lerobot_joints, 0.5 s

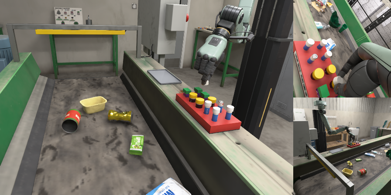R joints -43 15 98 -11 -76 3, 534 384 325, 9 -11 -99, 81 59 1, 8, tips 19 36 149, 21 73 150, 8 54 76, -14 51 67. Torso joints 827. Base. Camera 997 1055 590, -29 -86 -41, -95 30 5
{"j1.pos": -42.9, "j2.pos": 14.9, "j3.pos": 97.7, "j4.pos": -11.1, "j5.pos": -75.7, "j6.pos": 3.4, "grip.pos": 7, "thumb_x.pos": 18.6, "thumb_y.pos": 36.4, "thumb_z.pos": 148.7, "index_x.pos": 21.3, "index_y.pos": 73.1, "index_z.pos": 150.3, "middle_x.pos": 8.2, "middle_y.pos": 53.9, "middle_z.pos": 75.6, "ring_x.pos": -13.8, "ring_y.pos": 51.5, "ring_z.pos": 67.4, "t1.pos": 826.8, "forward.pos": 0.0, "left.pos": 0.0, "turn_left.pos": 0.0}

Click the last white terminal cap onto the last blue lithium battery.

{"j1.pos": -50.5, "j2.pos": 21.0, "j3.pos": 86.4, "j4.pos": -17.2, "j5.pos": -71.5, "j6.pos": 13.2, "grip.pos": 0, "thumb_x.pos": 20.6, "thumb_y.pos": 52.3, "thumb_z.pos": 143.7, "index_x.pos": 23.5, "index_y.pos": 57.4, "index_z.pos": 145.5, "middle_x.pos": 8.1, "middle_y.pos": 53.5, "middle_z.pos": 76.4, "ring_x.pos": -13.8, "ring_y.pos": 51.2, "ring_z.pos": 67.5, "t1.pos": 826.8, "forward.pos": -0.2, "left.pos": 0.0, "turn_left.pos": 0.0}
